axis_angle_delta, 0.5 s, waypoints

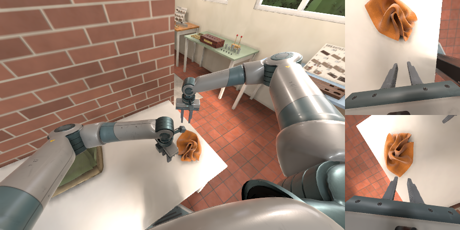R 584 -262 964, 0 0 -100, 39 92 0, 34. L 406 -83 935, 0 0 -100, -94 -33 0, 34. Base. Head -18 48. Camera 132 -26 1579, 63 -21 -75, -31 -95 0

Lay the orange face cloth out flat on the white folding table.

right position: 1.9 -2.1 -0.3; rotation: 0.00 -0.02 1.00 16.1
left position: 0.6 -8.5 -1.6; rotation: -0.06 -0.01 -1.00 5.6
base: 0.0 0.0 0.0
head: 0.1 0.0
